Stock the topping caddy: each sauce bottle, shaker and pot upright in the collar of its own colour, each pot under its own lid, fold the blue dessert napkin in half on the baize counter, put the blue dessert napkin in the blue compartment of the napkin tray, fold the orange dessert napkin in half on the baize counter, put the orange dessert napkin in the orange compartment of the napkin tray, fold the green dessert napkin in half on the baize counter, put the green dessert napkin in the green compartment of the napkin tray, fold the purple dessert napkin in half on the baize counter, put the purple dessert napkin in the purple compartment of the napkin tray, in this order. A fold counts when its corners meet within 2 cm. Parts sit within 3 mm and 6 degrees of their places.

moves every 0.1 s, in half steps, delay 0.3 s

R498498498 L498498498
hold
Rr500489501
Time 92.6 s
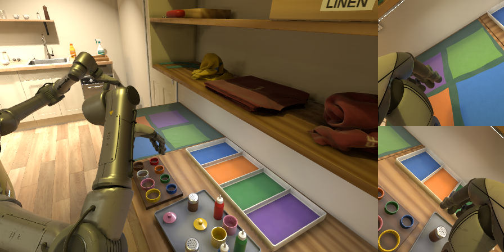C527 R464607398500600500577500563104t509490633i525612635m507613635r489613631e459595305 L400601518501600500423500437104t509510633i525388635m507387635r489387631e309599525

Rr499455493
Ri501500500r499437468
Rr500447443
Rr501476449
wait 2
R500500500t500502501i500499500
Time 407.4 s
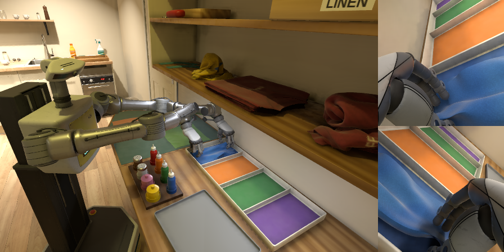C527 R513669494504600494559493420031t515527634i525574635m507574635r489544571e463600440 L557670518505600494428507570030t515473634i525426636m507426635r489457571e455629567

R496472500 L496470500
R496480498 L498478498
R498486498 L498486498
hold
hold
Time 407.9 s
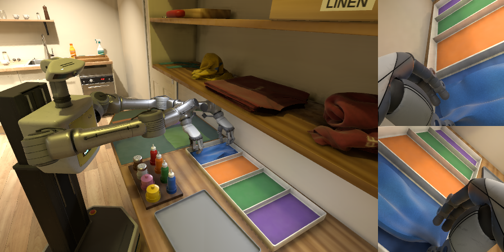C527 R512663495504600494559493420031t515527634i525574635m507574635r489544571e463596440 L556663518505600494429508570030t515473634i525426636m507426635r489457571e455626568

L498496498
hold
hold
hold
R498502498 L496502500502500500500
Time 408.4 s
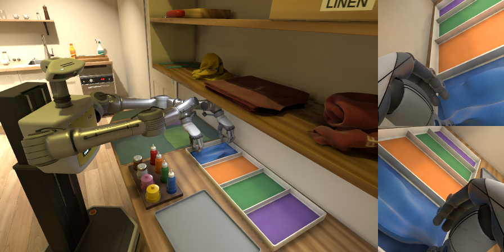C527 R512662495504600494559493420031t515527634i525574635m507574635r489544571e463596440 L556662518505600494429507570030t515473634i525426636m507426635r489457571e456626568

R500506498502500502500 L494506500502500502500
R500512498 L494510500502500502500
R502514498504500502500 L496512500504502504500
R502516498504500504500 L496514502504502504500
R504516498506500504500 L496514502504502504500
R504516496 L496514500
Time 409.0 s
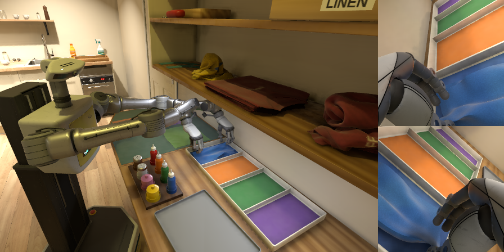C527 R513665495503600495559495420031t515527634i525574635m507574635r489544571e463598440 L556665519503600496429505571030t515473634i525426636m507426635r489457571e456627568

R503512490 L498512498504500502500
R505508486502500500500 L502512494
R507504482 L505510488
R509504479 L505506484
R509504479 L505504484500500500500
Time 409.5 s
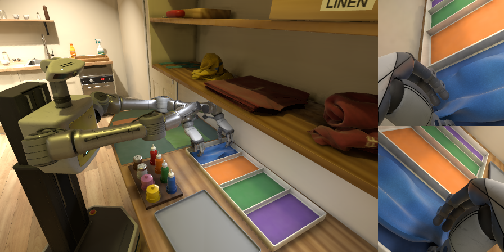C527 R514669494501600498559498420031t515527634i525574635m507574635r489544571e464600438 L556669519501600499430501571030t515473634i525426636m507426635r489457571e457627566

R507504482 L505502486
R505502486 L503502486
R501502488 L501502488
R499500490 L499500492
hold
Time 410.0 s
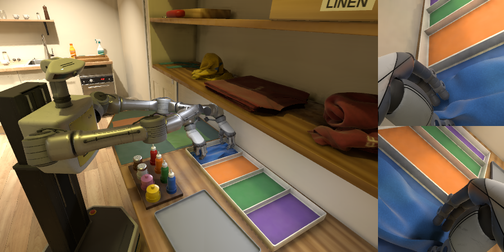C527 R517670489501600499559498420031t515527634i525574635m507574635r489544571e465601434 L558671516500600499430501571030t515473634i525426636m507426635r489457571e458628562

hold
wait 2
R498500498 L498500498
hold
R498502498 L498502498
hold
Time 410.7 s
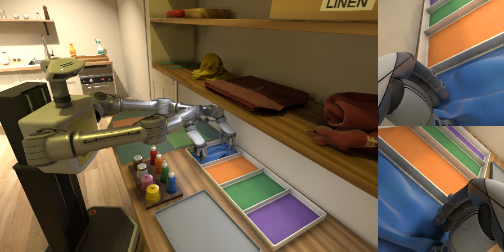C527 R517671488501600499559498420031t515527634i525574635m507574635r489544571e466601433 L558671515500600499430501571030t515473634i525426636m507426635r489457571e459628561

R498502498 L496502498
hold
hold
Ri500499500m500500501 Li501500500m500499500
hold
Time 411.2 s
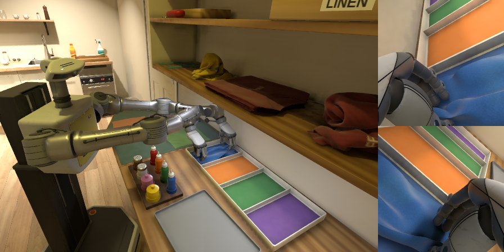C527 R517671488501600499559498420030t515527634i525574635m507574635r489544571e466601433 L558672515501600499430501571030t515473634i525426636m507427635r489457571e459629561

Rt499496500i501504500m500504501 Lt500503500i501497500m500496500
R496500500t499492499i501509500m500509500 L496500500t499507500i500493500m500492500
R494500502t498490500i500511500m500514500 L494500502t498512499i500488499m500487500
R492500505t498490500i500512500m500518500 L492502505t498515499i500485499m500485500
R492500506t498490500i499514500m500519500 L490502505t498513499i499487499m500487500
R491500509i500512500m500515500 L490500505t499504500i499491500
R492500506m500510500 L490500505t500498500i500500501
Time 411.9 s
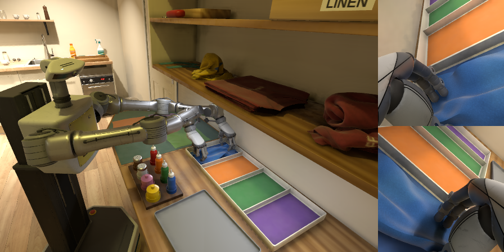C527 R517671489501600499559498420052t513517634i526585635m507586635r489544571e465601434 L557672516501600499430501571052t513483634i526415635m507415635r489457571e458629562

R492500506i500499500m500504500 L492500505t501496501i500505501
R492500505i500496500m500501500 L494502502m501500500
R492500505m500497500 L494502502i500505500m501502500
Ri500496500m500495500 Lt500499500i500505500m500503501
Rm500494501 Lm500504501
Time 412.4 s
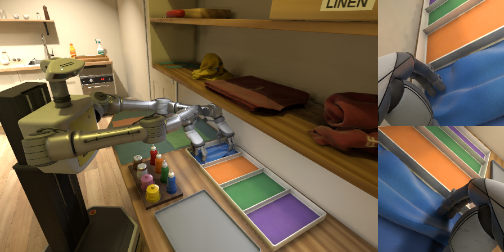C527 R515672491501600498559498419071t512510634i525594635m507601635r489544571e465601436 L556672517501600499430502571061t513486634i525410635m507407635r489457571e457629564

Rm500494501 Lm500504501
Rm500494501 Li500502500m500504501
R498502498
Ri500501500m500496501 Lm500503500
Rm500496501
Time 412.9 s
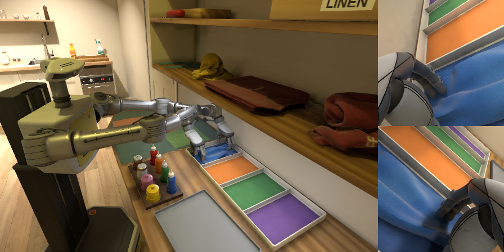C527 R515672492501600498559498420066t512510634i525591635m507594635r489544571e464601436 L556672517501600499430502571056t513485634i525414635m507412635r489457571e457629565

Li500499500m499502500
hold
R498498498 L498498498i500498500
R498492498 L498494498
R498482498 L498484498
R498470496 L496470498
R498458496m500502499 L494456498m500499500
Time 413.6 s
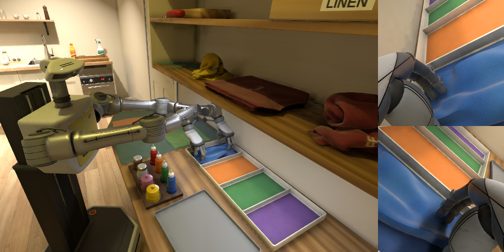C527 R515671492501600498559498420064t512510634i525592635m507590636r489544571e464601436 L556672517501600499430501571055t513485634i526414635m506414635r489457571e457629565

R498452498 L494452500
R498456498 L498456498
R498466498 L500462498
R498476498 L500472498
R498482498 L498480498
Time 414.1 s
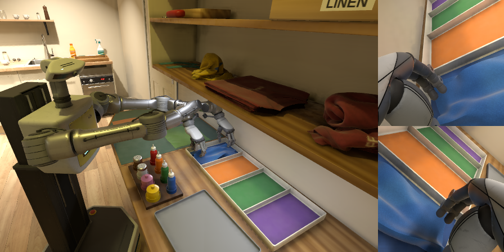C527 R515662492501600499559498420065t512510634i525592635m507591635r489544571e464595435 L555663517501600499430501571055t513485634i526413635m506414635r489457571e457625566

hold
hold
hold
R498506498500500502500 L500504498
R498512498502500502500 L500510496502500502500
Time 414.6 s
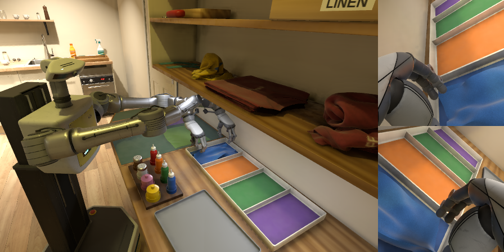C527 R515658492501600499559498420065t512510634i525592635m507591635r489544571e464593435 L555658517500600499430501571055t513485634i526413635m506414635r489457571e458623565

R498522500504500502500 L500520496502500504500
R498528498504500502500 L502526494504500504500
R500532498504500504500 L502532494504500504500
R500534498504500504500 L500532494504500504500
R500532498 L498530496
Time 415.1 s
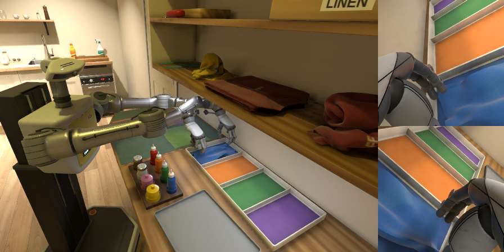C527 R515662492499600500559501420065t512510634i525592635m507591635r489544571e465596435 L556661517498600500430499571055t513485634i526413635m506414635r489457571e459624563

R498526498 L498526498
R498518498 L498518498
R498512498 L498512498
hold
hold
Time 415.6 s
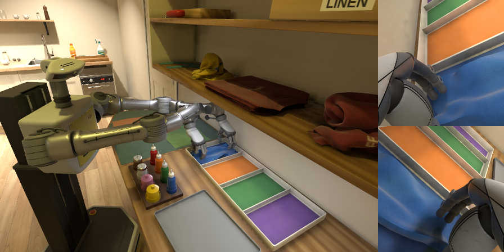C527 R515670492497600502559503420065t512510634i525592635m507591635r489544571e465601435 L556670516496600502430496571055t513485634i526413635m506414635r489457571e459627561

hold
Rm500501501
hold
Lm501499500
R498500498502500502500
hold
L498500498
R498500496
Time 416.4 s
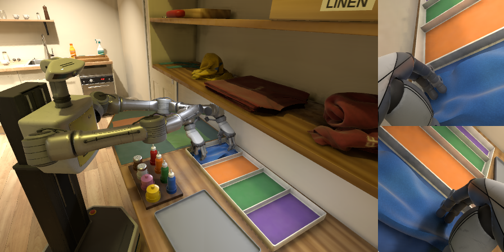C527 R515671492497600502559503420065t512510634i525592635m507591635r489544571e465601435 L556671516496600502430496571055t513485634i526413635m507413635r489457571e459628561

R498498498
L496500498
Rm500502501 Li500501500
hold
R498500496 L498500498
Rm500501500 Lm499500500
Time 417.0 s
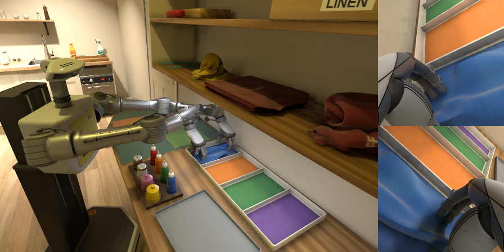C527 R515671492497600503559504420065t512510634i525592635m507592636r489544571e465601435 L556671516497600502430496571055t513485634i526413635m507413635r489457571e459628561

hold
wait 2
Rt500497500i500503500m500505500 Lt499503500i500497500m500496501
R500500494t499494500i500506500m499509500 L500500496t499507500i500492500m500492501
R503500492t498491500i500509500m499514500 Lt499507500i500490500m500490501
R505500490t499492500i500508500m499514500 L502500494i500492500m500490500
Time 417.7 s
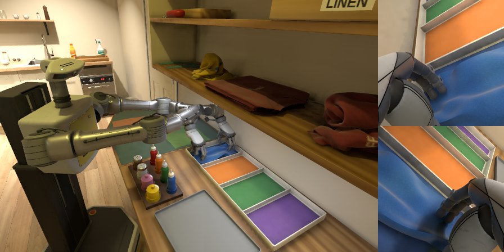C527 R515671492497600503559504420066t512510634i525592635m507592635r489544571e465601435 L556671516497600502430496571056t513485634i526413635m506413635r489457571e459628561

R503500490m500511500 L504500494i500498500
R503500492 L504500494i500501500m501495500
R503500492t500499500 L502500494i500502500
R502500494m501501500 Li500502500m500498501
R500500494m501499500 Lm500499501
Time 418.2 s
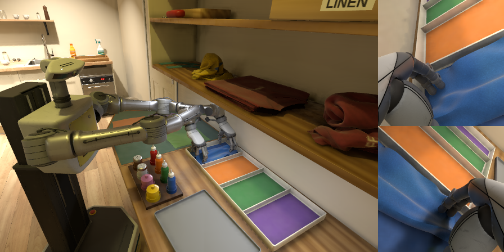C527 R516671491497600502559504420089t510500634i526602635m506608635r489544571e465601434 L557671515497600502430496571072t512492634i526404635m507403635r489457571e460627560

Rm501498500 L498498496m500500501
Rm500497500
Rm500497501 Lm500501500
Rm500497501 L498500498
R498496498m500496501 L498496498m500501500
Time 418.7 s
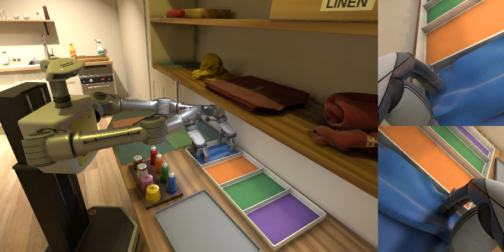C527 R517671490497600502559504420089t510500634i526602635m507607635r489544571e466601433 L558671515497600502430496571071t512492634i526406635m507404636r489457571e460627559

R498490498 L498488498m500501500
R498480498m500496500 L498478498m500502500
R496468498500500498500m500499500 L496466500500500498500
R496466496496500496500 L494462504496502496500
R498470496494502494500 L493468510494504494500
R498478496492502493500 L495478512494506492500
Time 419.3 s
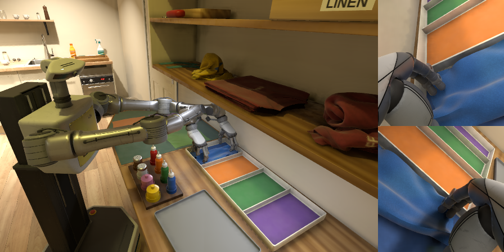C527 R517668490497600503559504420086t510500634i525602635m507602635r489544571e466599433 L558669515496600502430496571071t512492634i526406635m507405635r489457571e460626560

R498484498494502494500 L497486508494504494500
R498490498 L496490504496502496500
hold
hold
hold
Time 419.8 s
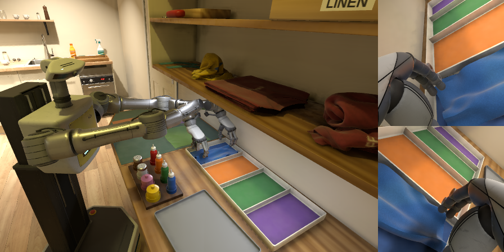C527 R517662489502600497558497419086t510500634i525602635m507602636r489544571e465595435 L557662518502600497432503573070t512492634i526406635m507406635r489457571e458625564

hold
R498502496t500501500i500498500m500499500 L498500498i500501500m500501500
R498504494t501504500i500495500m500495500 L498502496502502500500t501496500i500505500m500505500
R497508492t501507500i500492500m500492500 L498506494502504502500t501493500i500508500m500508500
R499510490502500500500t502510500i500490500m500490500 L497506492502506502500t502490500i500510500m500510500
R499510490t502511500i500489500m500490500 L497508492502506502500t502489500i500511500m500511500
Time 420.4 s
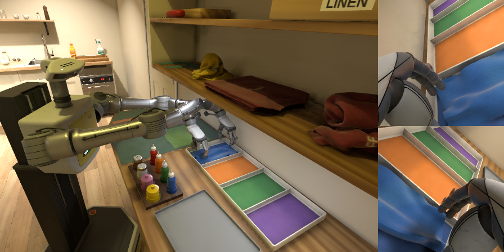C527 R517663489502600497558497419085t510500634i525601635m507602636r489544571e465596434 L557663518502600497432504574070t512492634i526406635m507406635r489457571e458626564

R499510490502500502500t502511500i500489500m500489500 L497508492502506502500t502490500i500511500m500511500
R499510492t502510500i500489500m500489500 L497510492502506502500t501492500i500505500m500505500
R500512494t502510500i500489500m500489500 L498512494t500498500i500504500m500504500
R500514496t501509500i500495500m500495500 L498516496t500497500
R498514496t500502500i500496500m500495500 L496518498t500498499i500503499m500503499
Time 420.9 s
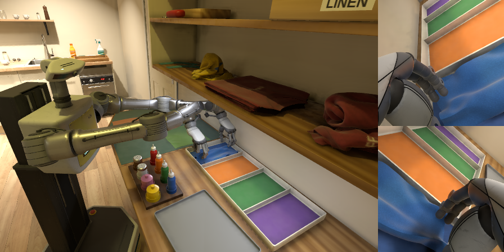C527 R517666487501600499558498419054t513515634i525585635m507586636r489544571e466597432 L557665516500600499436501577039t514478634i526422635m507422635r489457571e460626561

R498512496t500502500 L496516498t500499500i500501500m500501500
R498508498m500498499 L496512498t500499500i500499500m500499500
R498506498t500507499i500496500m500496499r500500498 L498508498
R498504498t500502500i500499500m500499500r500499500 L498504498m500499500
Rt500503500i500498500m500498500r500499500
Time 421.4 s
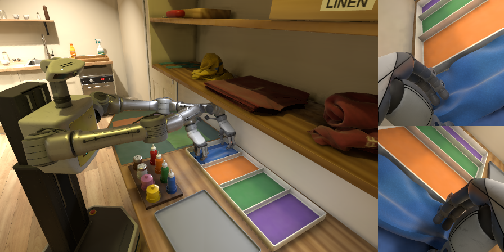C527 R518670487501600498558498419037t514523634i525576635m507576636r489544571e466599432 L557670516499600499437500578033t514475634i526425635m507425635r489457571e459628560

Rt500499500i500502500m500502500r500500501
Rt500499500 L496498496
hold
L498498498
hold
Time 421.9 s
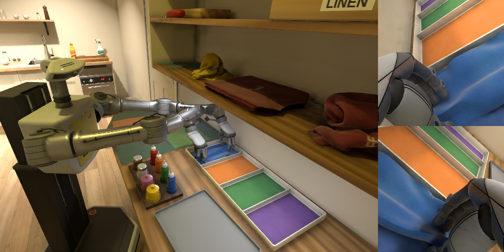C527 R518671487501600499558498419032t515527634i525575635m507575635r489543571e466600432 L557671516500600499437501578034t515474634i526424635m507424635r489457571e459629560

hold
Rt500501500i500498500m500499500 Lt500499500i500501500m500502500
Rt501504500i500495500m500496500 Lt501496500i500505500m500505500
Ri500495500
Ri500495500m500496500 Lt501496500i500505500m500505500
Rt500503500i500495500m500496500 Lt501497500i500505500m500505500
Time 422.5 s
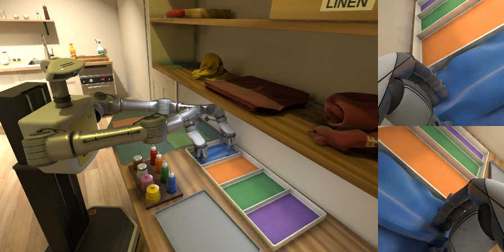C527 R518671487501600499558498419031t515527634i525574635m507575635r489543571e466600432 L557671516500600499437501578031t515473634i526426635m507426635r489457571e459629560

Ri500495500m500496501 Lt500497500i500505500m500505500
Rt500503501i500495500m500496501 Lt500497500i500505500m500505500
Rt500503501i500495500m500495500 Lt501497500i500505500m500505500
Rt501504500i500495500m500494499 Lt501496500i500505500m500505500
Rt501506500i500494500m500494500 Li500505500m500505500
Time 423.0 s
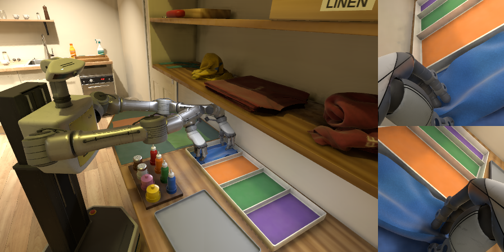C527 R518671487501600499558498419019t515532634i526566636m507568636r489543571e466600432 L557671516500600499437501578017t516468634i526434635m507434635r489457571e459629560

Rt501506500i500494500m500495500 Lt501496500i500505500m500505500
Ri500494500m500495500 Lt501496500i500505500m500505500
Rt501505500i500494500m500494500 Lt501496500i500506500m500505500
Rt501505500i500494499m500495500 Lt501496501i500506500m500505500
Rt501506500m500494500 Lt501495500i500506499m500506500
